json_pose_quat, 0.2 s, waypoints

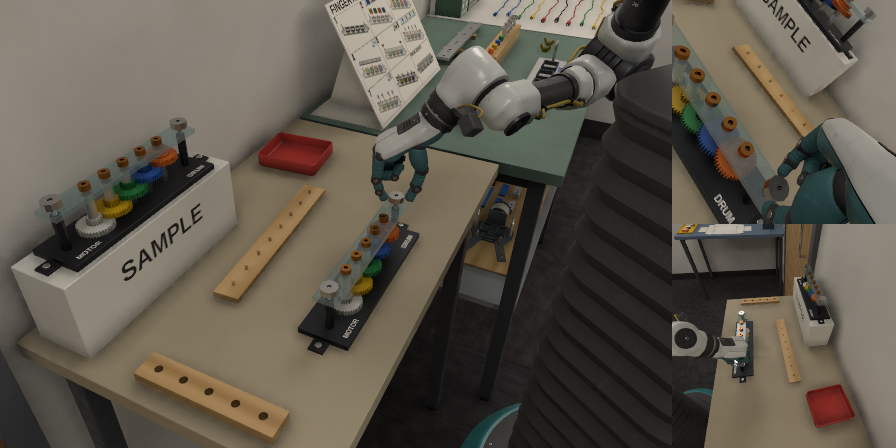R 307 -347 93, 0 0 -100, 87 -49 0, 16, tips 16 24 124, 15 66 126, 7 44 73, -10 40 66, -21 40 60. Base. Camera 766 300 608, -38 -71 -59, -88 47 0
{"arm": {"position": [0.307, -0.347, 0.093], "rotation": [0.001, 0.863, 0.505, -0.002], "gripper": 0.016, "thumb": [0.016, 0.024, 0.124], "index": [0.015, 0.066, 0.126], "middle": [0.007, 0.044, 0.073], "ring": [-0.010, 0.040, 0.066], "little": [-0.021, 0.040, 0.060]}, "base": [0.000, 0.000, 0.000]}

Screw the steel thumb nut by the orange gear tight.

{"arm": {"rotation": [0.001, 0.863, 0.504, -0.002], "thumb": [0.003, 0.026, 0.124], "index": [0.026, 0.065, 0.126]}}
